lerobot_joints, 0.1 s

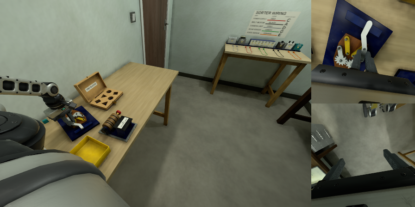R joints 152 64 -110 110 -51 115 -130, 302 -296 466, 0 0 -100, 0 100 0, 110. L joints 57 103 -101 79 109 -50 67, 192 649 47, 0 0 -100, -99 -15 0, 13. Torso joints 460. Base. Head 34 42. Camera 109 47 541, 62 42 -66, 57 -82 0
{"right_j1.pos": 152.5, "right_j2.pos": 63.8, "right_j3.pos": -110.2, "right_j4.pos": 109.7, "right_j5.pos": -51.4, "right_j6.pos": 114.9, "right_j7.pos": -130.3, "right_grip.pos": 100, "left_j1.pos": 57.3, "left_j2.pos": 102.7, "left_j3.pos": -100.9, "left_j4.pos": 79.2, "left_j5.pos": 108.7, "left_j6.pos": -49.8, "left_j7.pos": 67.5, "left_grip.pos": 12, "t1.pos": 460.4, "forward.pos": 0.0, "left.pos": 0.0, "turn_left.pos": 0.0, "pan.pos": 34.4, "tilt.pos": 41.6}

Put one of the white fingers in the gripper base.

{"right_j1.pos": 152.5, "right_j2.pos": 63.8, "right_j3.pos": -110.2, "right_j4.pos": 109.7, "right_j5.pos": -51.4, "right_j6.pos": 114.9, "right_j7.pos": -130.3, "right_grip.pos": 100, "left_j1.pos": 57.1, "left_j2.pos": 102.2, "left_j3.pos": -101.4, "left_j4.pos": 78.7, "left_j5.pos": 109.1, "left_j6.pos": -49.3, "left_j7.pos": 67.3, "left_grip.pos": 25, "t1.pos": 460.4, "forward.pos": 0.2, "left.pos": 0.0, "turn_left.pos": 0.0, "pan.pos": 34.4, "tilt.pos": 41.5}
